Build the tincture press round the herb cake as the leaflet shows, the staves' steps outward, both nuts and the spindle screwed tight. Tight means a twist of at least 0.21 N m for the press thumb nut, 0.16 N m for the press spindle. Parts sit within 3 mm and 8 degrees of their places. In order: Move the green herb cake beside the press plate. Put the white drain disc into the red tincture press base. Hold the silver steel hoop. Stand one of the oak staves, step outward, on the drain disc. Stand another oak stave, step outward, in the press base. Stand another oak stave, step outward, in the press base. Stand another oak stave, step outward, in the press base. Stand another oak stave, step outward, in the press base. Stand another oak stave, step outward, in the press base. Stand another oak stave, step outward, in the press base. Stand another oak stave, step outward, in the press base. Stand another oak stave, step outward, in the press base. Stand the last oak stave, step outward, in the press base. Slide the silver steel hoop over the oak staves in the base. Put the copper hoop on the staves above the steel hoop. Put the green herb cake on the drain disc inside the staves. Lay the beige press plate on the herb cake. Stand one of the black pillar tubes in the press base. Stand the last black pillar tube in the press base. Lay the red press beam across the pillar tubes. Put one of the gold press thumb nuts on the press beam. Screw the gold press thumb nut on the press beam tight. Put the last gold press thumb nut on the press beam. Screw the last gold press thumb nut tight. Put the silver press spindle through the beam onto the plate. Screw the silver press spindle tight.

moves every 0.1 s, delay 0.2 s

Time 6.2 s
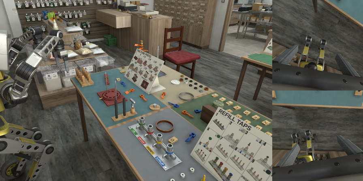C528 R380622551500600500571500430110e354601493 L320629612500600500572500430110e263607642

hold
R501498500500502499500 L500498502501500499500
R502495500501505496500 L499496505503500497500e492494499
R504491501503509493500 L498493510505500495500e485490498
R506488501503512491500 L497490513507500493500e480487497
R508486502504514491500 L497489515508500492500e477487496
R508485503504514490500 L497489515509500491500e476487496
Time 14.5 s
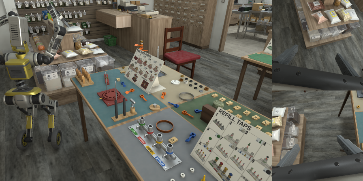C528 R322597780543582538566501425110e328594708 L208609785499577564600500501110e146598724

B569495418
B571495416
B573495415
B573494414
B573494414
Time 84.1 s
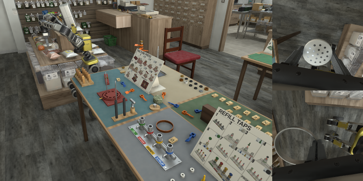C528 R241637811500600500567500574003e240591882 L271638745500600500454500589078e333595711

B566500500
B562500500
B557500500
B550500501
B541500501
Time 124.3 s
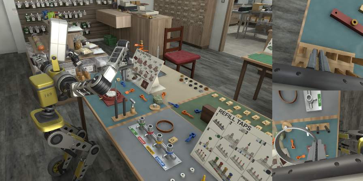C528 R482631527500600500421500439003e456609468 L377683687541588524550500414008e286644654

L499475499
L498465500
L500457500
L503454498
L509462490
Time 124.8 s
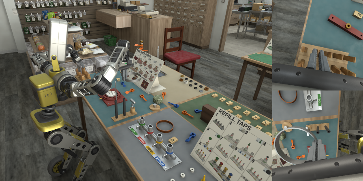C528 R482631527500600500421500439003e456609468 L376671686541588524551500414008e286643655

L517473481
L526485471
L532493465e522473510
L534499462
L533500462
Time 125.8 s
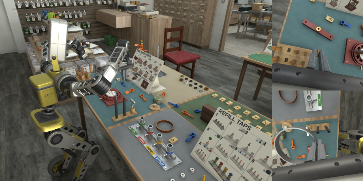C528 R482631527500600500421500439003e456609468 L401656655540588524551501414008e309618664

L523498456e541470491
L522499456
L522500457
L523501456e545476481
L523501455
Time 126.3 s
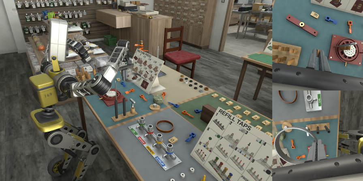C528 R482631527500600500421500439003e456609468 L414655632540588524551501414008e331602661

L524501457
L525503459
L527506460e543488470
L529508460
L531507461
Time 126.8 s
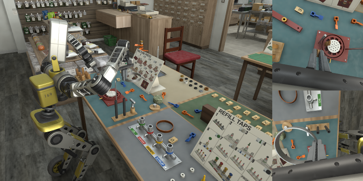C528 R482631527500600500421500439003e456609468 L427656609540588524551500414008e355591649

L532507462
L533507463
L534510467
L535518479e530512473
L536527492
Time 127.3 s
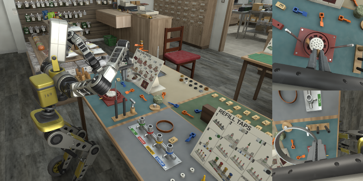C528 R482631527500600500421500439003e456609468 L444660589540588524551500414008e377590632

L529528500500500499500
L518525502
L507519503
L501516502
L498512502
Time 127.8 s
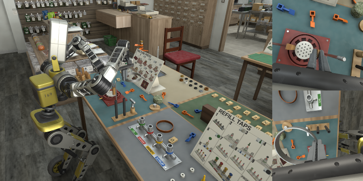C528 R482631527500600500421500439003e456609468 L458673585540588524551500414008e390599623

L498508501
hold
L500501500
hold
hold
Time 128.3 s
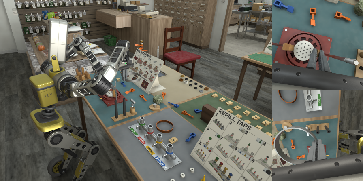C528 R482631527500600500421500439003e456609468 L457678585541588524551500414008e392601623

L499501501
L499502501
L499502501
L500502500
L500502500
L500502500
L499502500
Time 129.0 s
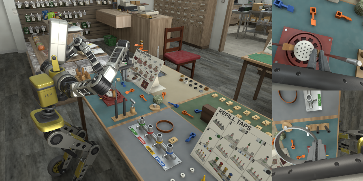C528 R482631527500600500421500439003e456609468 L457678586541588524551500414008e392601623

L499503500
hold
hold
hold
L500503501
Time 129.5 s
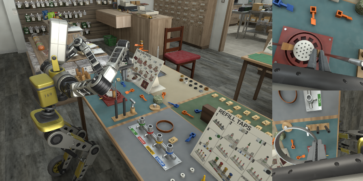C528 R482631527500600500421500439003e456609468 L457680586541588524551500414008e392601623

L500505501
L500506500
L500505500
L500503500
L500502500
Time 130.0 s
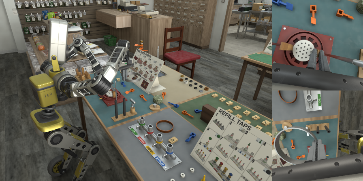C528 R482631527500600500421500439003e456609468 L457682586541588524551500414008e393602623

L500503500
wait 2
L500502500500501501515
L501501501
L501500501500500500500
hold
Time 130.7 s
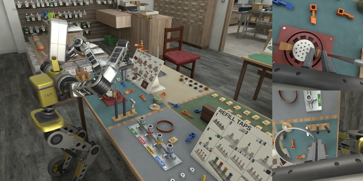C528 R482631527500600500421500439003e456609468 L457682586540588524550501414023e393603623

hold
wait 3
L496489498
L490479496
L479473498499500501500
L470473501498500503500
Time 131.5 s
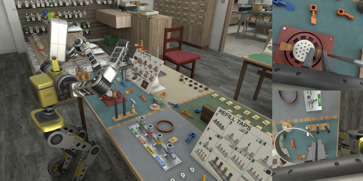C528 R482631527500600500421500439003e456609468 L456681586540588524550500414023e392602623

L462478507498500504500e474481518
L457485515497500505500
L460492527497500506500
L465496537497500506500
L469498543497499506500
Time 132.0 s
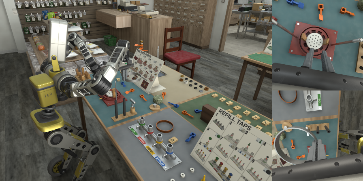C528 R482631527500600500421500439003e456609468 L440669588536591521550500414023e380593631

L470499544497499506500e460507537
L471499546497500506500
L472498547497500506500
L473499547497500506500
L473499545497500506500e457516522
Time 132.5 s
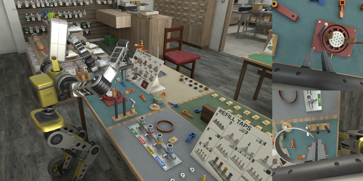C528 R482631527500600500421500439003e456609468 L423667609527595515550500414023e360596651

L473501545497500506500
L474503545498500505500
L475505545498499505500
L476505544499499504500e465518507
L475506543499500504500
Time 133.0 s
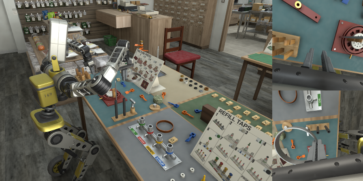C528 R482631527500600500421500439003e456609468 L409667634518598509550499413023e336606664

L473506542499500504500
L470506542498500504500
L470506542498500503500e469518499
L471505543499500503500
L472504544499499504500
